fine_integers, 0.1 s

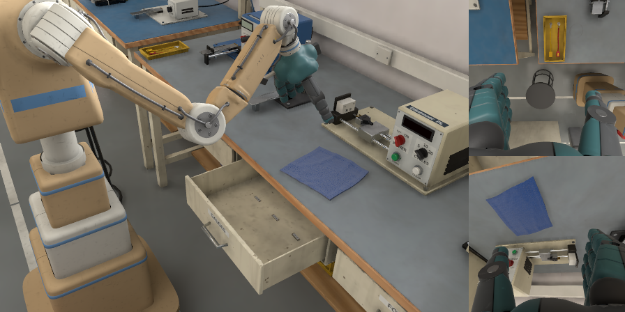R 656 -337 337, 39 -11 -91, 18 98 -4, 156, tips 0 -96 181, 43 93 184, 14 93 184, -14 93 184, -43 93 184. L 474 701 461, 3 0 -100, 0 -100 0, 156, tips 0 97 180, 43 -93 183, 14 -93 183, -14 -93 183, -43 -93 183. Camera -115 -1193 942, 42 70 -58, 86 -52 0
65563,-33745,33714,2319,27170,-1019,15640,0,-9609,18050,4273,9304,18360,1424,9304,18360,-1425,9304,18360,-4273,9304,18360,47351,70136,46112,-31397,39,-473,15640,0,9662,18023,4273,-9338,18343,1424,-9338,18343,-1424,-9338,18343,-4273,-9338,18343

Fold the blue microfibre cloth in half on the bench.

64669,-34087,32554,756,27925,-1348,15640,0,-9581,18064,4273,9284,18368,1424,9284,18368,-1424,9284,18368,-4273,9284,18368,47350,70141,46098,-31393,30,-469,15640,0,9662,18023,4273,-9340,18342,1424,-9340,18342,-1425,-9340,18342,-4273,-9340,18342
